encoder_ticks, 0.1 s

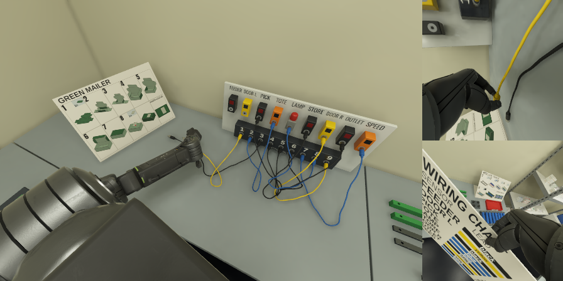R joints 5 126 -26 41 137 -81 -21, 288 -726 1403, -16 11 -98, 83 -52 -19, 0, tips 13 34 104, 18 43 105, 3 43 104, -11 40 102, -23 42 91. L joints 3 38 -16 90 -20 -58 18, 496 467 904, 2 74 -67, -100 -1 -3, 3, tips 12 -27 104, 14 -48 106, 6 -38 53, -9 -35 47, -18 -35 43. Torso joints 872. Base. Head 37 49. Camera 115 45 1539, 52 40 -75, 60 -80 0
2102,3479,1756,2511,3612,1125,1806,0,13,34,104,18,43,105,3,43,104,-11,40,102,-23,42,91,2082,2479,1864,3074,1820,1384,2253,3,12,-27,104,14,-48,106,6,-38,53,-9,-35,47,-18,-35,43,872,0,0,2048,2471,2602

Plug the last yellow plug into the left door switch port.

2103,3481,1756,2511,3612,1124,1807,0,14,64,87,15,21,92,4,38,101,-9,33,99,-23,42,91,2081,2478,1864,3075,1818,1384,2254,0,14,-43,99,16,-32,99,6,-38,52,-9,-36,46,-18,-35,43,872,0,0,2048,2471,2602
